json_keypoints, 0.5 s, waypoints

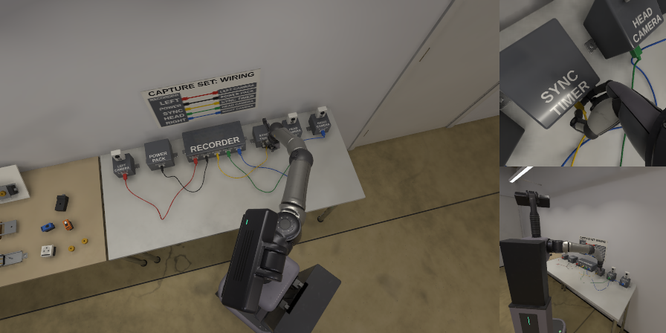R 396 -533 33, 39 52 -76, -48 -59 -64, 3, tips 15 28 90, 16 49 92, 6 37 52, -8 35 47. Base. Camera 55 85 1514, 22 -31 -93, -80 -60 1
{"arm": {"points": [349.7, -594.7, 125.0, 401.7, -526.2, 40.5, 390.8, -539.6, 26.0], "thumb": [15.1, 27.8, 89.8], "index": [15.8, 48.7, 92.2], "middle": [5.6, 37.2, 52.3], "ring": [-8.3, 35.2, 47.2]}, "base": [0.0, 0.0, 0.000]}

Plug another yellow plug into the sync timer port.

{"arm": {"points": [349.3, -593.6, 124.4, 403.6, -522.0, 43.2, 387.8, -541.3, 22.2], "thumb": [13.9, 21.7, 90.7], "index": [13.4, 58.4, 90.8], "middle": [5.6, 35.8, 59.0], "ring": [-8.1, 34.0, 52.1]}, "base": [-0.2, 0.2, 0.001]}
